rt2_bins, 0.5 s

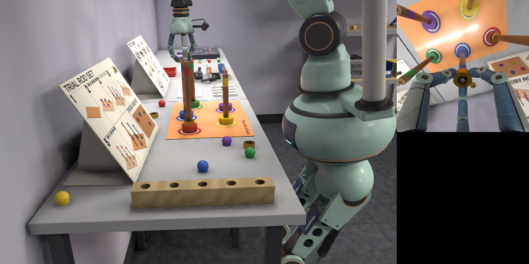R 406 -241 232, 0 1 -100, 76 65 1, 29, tips 0 -22 145, 20 11 145, -20 11 145. Base. Camera 347 1066 433, 1 -94 -35, -100 0 -4

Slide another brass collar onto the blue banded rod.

0 127 128 106 163 88 124 228 128 123 130 136 133 132 121 131 132 128 128 128
